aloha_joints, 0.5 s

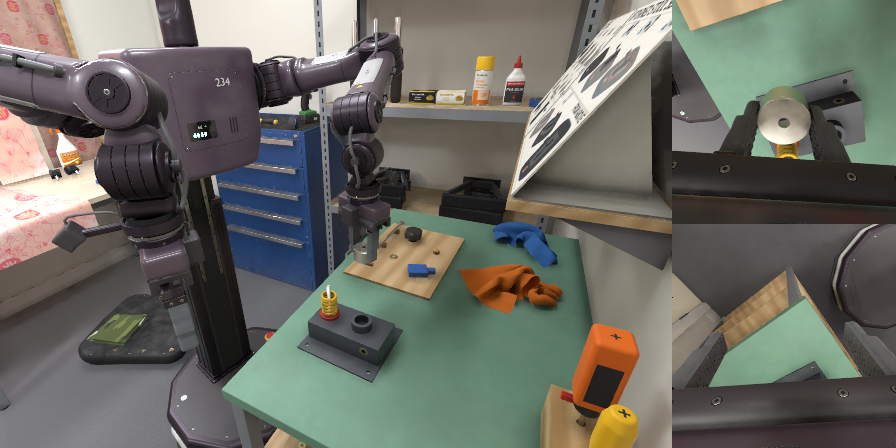R joints 125 54 -129 111 -74 15 -109, 450 -276 219, 0 0 -100, -95 31 0, 110. L joints 103 26 -113 98 -71 9 60, 477 103 155, 0 1 -100, 98 -19 0, 44. Torso joints 733. Camera 873 -403 534, -61 66 -44, 74 67 -4
[1.800, 0.459, -1.980, 1.716, -1.243, 0.156, 1.050, 0.40, 2.189, 0.935, -2.255, 1.945, -1.289, 0.264, -1.904, 1.00, 0.733]

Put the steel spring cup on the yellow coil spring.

[1.775, 0.179, -1.946, 1.568, -1.236, 0.199, 1.194, 0.31, 2.188, 0.934, -2.255, 1.945, -1.288, 0.264, -1.903, 1.00, 0.734]
